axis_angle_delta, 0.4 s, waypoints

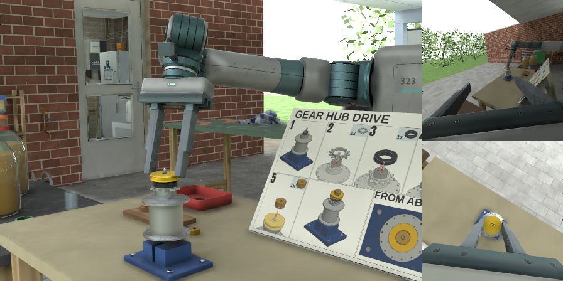R 717 -352 175, 34 4 -94, 14 -99 0, 50. L 652 356 302, 35 -93 -10, -93 -35 4, 128. Base. Camera 1398 176 333, -84 -53 -12, -53 85 -1

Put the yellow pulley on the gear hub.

right position: 0.0 0.0 -0.1; rotation: 0.89 0.45 -0.05 0.5; gripper: 7.0
left position: 0.0 0.0 0.0
base: 0.0 0.0 0.0
